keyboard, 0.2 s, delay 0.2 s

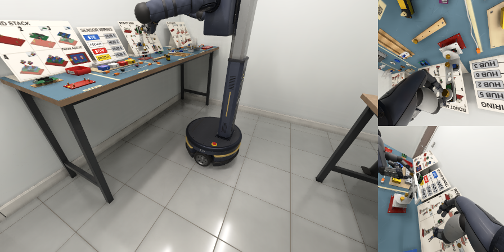R -318 35 1659, -23 97 -12, -86 -26 -44, 33, tips 15 23 124, 24 71 125, 6 71 125, -10 40 66, -22 39 59. L -355 53 1440, -87 0 49, -27 -83 -48, 2, tips 15 -35 123, 16 -60 124, 7 -45 63, -10 -42 56, -22 -42 51. Base. Camera 1127, 1 55 83, 100 -2 0

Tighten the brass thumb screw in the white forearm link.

R> d30 r1 s15 i1 l1 z5 L> d4 r2 s3 q1 l1 x1 thumb 1 13 4 index -2 -14 4
